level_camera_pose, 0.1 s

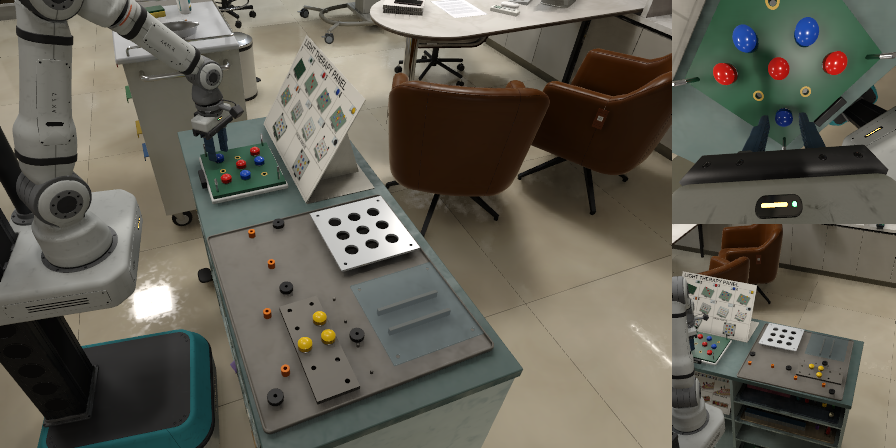R -309 724 1104, 0 100 0, -41 0 -91, 42. Base. Camera 781, 1 66 75, 100 -1 0
R423681526500600500459500409042 B500500500

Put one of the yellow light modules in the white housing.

R424672523
